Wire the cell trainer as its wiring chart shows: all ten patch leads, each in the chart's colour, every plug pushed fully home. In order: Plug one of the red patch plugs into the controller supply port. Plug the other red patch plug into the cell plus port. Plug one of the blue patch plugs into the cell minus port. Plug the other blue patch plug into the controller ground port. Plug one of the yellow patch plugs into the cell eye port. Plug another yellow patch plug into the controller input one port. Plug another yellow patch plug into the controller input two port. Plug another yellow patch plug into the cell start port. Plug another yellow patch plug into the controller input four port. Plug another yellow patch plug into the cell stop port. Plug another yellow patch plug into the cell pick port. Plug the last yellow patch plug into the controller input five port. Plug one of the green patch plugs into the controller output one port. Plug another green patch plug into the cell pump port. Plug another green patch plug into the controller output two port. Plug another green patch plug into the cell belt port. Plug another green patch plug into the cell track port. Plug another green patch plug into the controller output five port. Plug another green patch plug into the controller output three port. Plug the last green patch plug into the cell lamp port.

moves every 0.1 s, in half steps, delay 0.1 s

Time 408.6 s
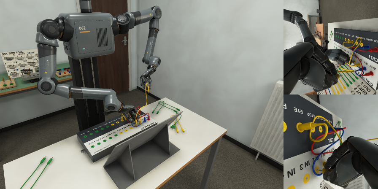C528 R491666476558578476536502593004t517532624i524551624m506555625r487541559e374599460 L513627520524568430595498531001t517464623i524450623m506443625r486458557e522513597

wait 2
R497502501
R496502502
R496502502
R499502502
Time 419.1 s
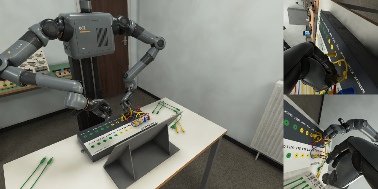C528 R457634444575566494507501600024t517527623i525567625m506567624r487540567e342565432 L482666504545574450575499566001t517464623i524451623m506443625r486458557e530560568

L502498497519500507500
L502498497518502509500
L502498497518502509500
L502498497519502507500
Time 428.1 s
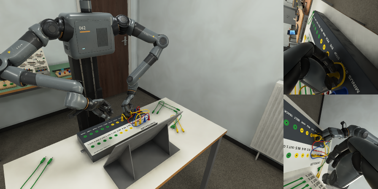C528 R457634444575566494507501600024t517527623i525567625m506567624r487540567e342565432 L483671503537587467577492564014t517470623i525440624m506438624r487460563e534556557

Lt500503501i501488500r500500505
Lt500501500i501490500
Lm500501500
Lt500499500
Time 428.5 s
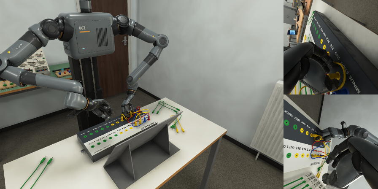C528 R457634444575566494507501600024t517527623i525567625m506567624r487540567e342565432 L482671503537587467577492564026t517474624i526431624m506432624r487460569e534556557

Lt500498500i501493501r500500499
Lt500493498i500499500m500502499r500500497
Lt501488497i500503500m500505498
Lt501488497i500504500m500505498r500500497
Lr500500497
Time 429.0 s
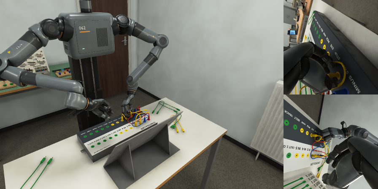C528 R457634444575566494507501600024t517527623i525567625m506567624r487540567e342565432 L482671503537587467577492564018t517468622i526431624m506436623r487460566e534556557

Lt500507501i500501501m500496502r500500501
Lt500509501r500500503
Lt500510501i500500501
Lt500504501i500499501r500500502
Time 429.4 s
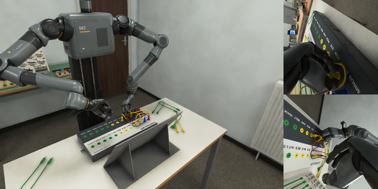C528 R457634444575566494507501600024t517527623i525567625m506567624r487540567e342565432 L482671503537587467577492564022t517473623i525434624m506434625r487460567e534556557

hold
Lt500499500i500497501
Rt500499500i500502500
Rt500491502i501511502m500493496
Rt499477502i502525502m500482479 Li500496501
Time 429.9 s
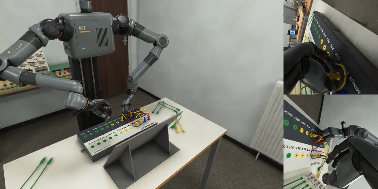C528 R457634444575566494507501600024t517527623i525567625m506567624r487540567e342565432 L482671503537587467577492564023t517474624i525435625m506433625r487460568e534556557

Rt500469500i503532499m500480464
Rt500470497i502526497m500488461 Li500495501
Rm500495473 Lr500501499
Rm500499489
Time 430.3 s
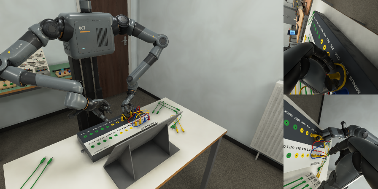C528 R457634444575566494507501600060t517496624i528600625m506546588r487540567e342565432 L482671503537587467577492564023t517474623i525435625m506433625r487460568e534556557

Rm500499495 Li500495501
Li501494501
hold
Lr500499500
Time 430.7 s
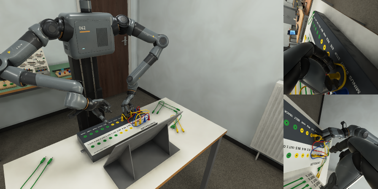C528 R457634444575566494507501600070t517488622i529603624m506544575r487540567e342565432 L482671503537587467577492564023t517474623i525434625m506433625r487461567e534556557

hold
Lt499500500i501494501
Li501493501
R498500499502500501500t500504501i500498500 L499502502
R486498489501504506500 L491492511
R471494478501508510500t500508501 L481478519500502500500
R458490465501512514500i500498499 L482456522497506498500t501500501i500501500e507476528
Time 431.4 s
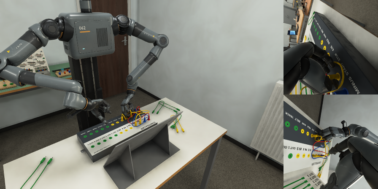C528 R455634442573568493509501600063t517491623i528598626m506544575r487540567e342564432 L481669505537587467577492563026t516473623i526428625m506433625r487460567e534556557

R452488456501514517500t500506501i500496499 L485440521494510499500i500504500
R448486454503516518500t500502501i500497500 L489430514491512499500t501500500i500505499
R450488451502516520500t500509501i500497501m500499499r500500499e479448492 L497428505489514498500
R453490447502516520500t500502500i500499500m500499500r500501500 L507430500486518496500
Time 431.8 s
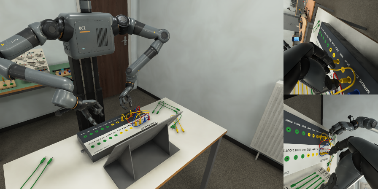C528 R444631432562577486520501598056t517497624i528595626m506544575r487540567e336555431 L478656508535585460581494558024t517473624i525432625m506433625r487460567e536548564

R455488447502518520500t500504499i500494497 L514436497484524495500
R454488448503520518500t500505494i499493494r500500501 L527444486483526497500
R454486448504520517500t500510488i499491490 L542452477483526497500
R458488446505520515500t500511485i499490486 L549460469482524496500
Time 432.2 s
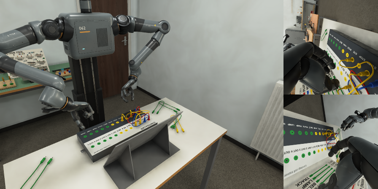C528 R434629421548585480533503594043t517506621i527586622m506543575r487540567e333545430 L483643506529578445590498543024t517473624i525433624m506433625r487460567e536535573

R462488444505520515500t500507497i500496499m500500499r500500499 L550464465483524497500
R470490453504518512500t500499500i500501499m500501500 L539470470488518497500
R476492462504514509500t500502496i500497495 L532476475490514496500
R479494469502512508500t500504494i499493493 L525478478490512496500
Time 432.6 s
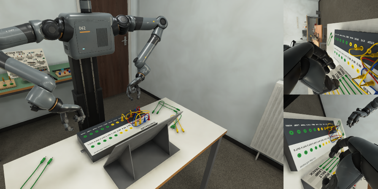C528 R426626410537590477545504589033t517513614i527581615m506544575r487540566e331539430 L492635498521571433596499529024t517473624i525433624m506433625r487460567e533529583

R479494466502512508500t500509495i499490495r500500501e503482495 L524472477492510498500
R472492454504516512500t500507499i500497500 L524458468
R467490440506522513500t501505498i500495498m500500499r500500499 L525448459
R466490432507524511500t500500499i500497500m500499500r500500499 L524442456
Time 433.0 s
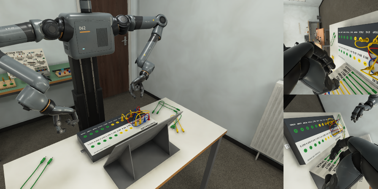C528 R420625401527593476555505583020t517521608i526572609m506544575r487540567e331535429 L498628492518568429597499523024t517473624i525433624m506433625r487460567e532526584

R467490431508524510500t500501500i500496500r500499500 L523442458
R471490433511524509500t500501501r500500501 L520440460
R473488434511524509500t500501500i500498499 L519438462
R477488434508524510500t500507498i499492497m500500498r500501498 L516436463
